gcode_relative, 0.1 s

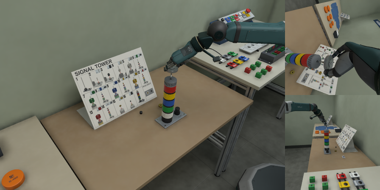R 785 30 320, 37 -43 -82, 76 65 0, 33, tips 14 14 124, 15 78 126, 6 45 63. Base. Camera 750 901 827, 15 -78 -61, -98 -19 1

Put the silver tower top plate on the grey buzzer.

G91 G1 X-0.8 Y-0.1 Z-1.4 A0.0 B0.0 C0.0 S17.2
